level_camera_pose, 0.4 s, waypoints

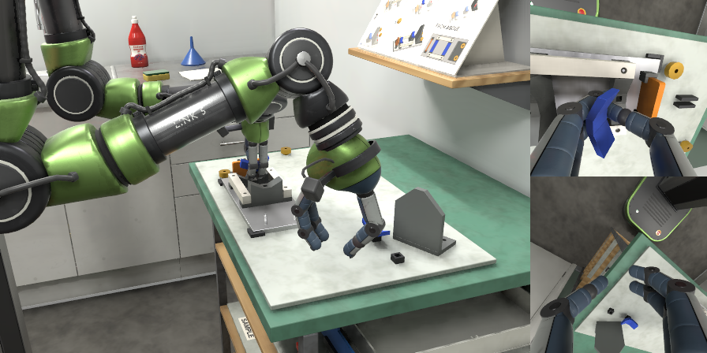R 80 340 617, -6 99 14, -86 -12 49, 27, tips 0 -22 145, 12 22 147, -12 21 147. L -41 428 1107, -7 98 19, -28 -21 94, 0, tips 0 -10 133, 12 -11 149, -12 -11 149. Base. Camera 487, -1 37 93, 100 3 0
R520585404494599514414488549027t500500500i500500500m500500500 L490607527493598519472479594000t500500500i500500500m500500500 B500500500

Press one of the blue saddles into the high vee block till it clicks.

R520590429488582556448446566019t500503501i500498501m500499500 L490602527490596526472473592000i500506497m500504499
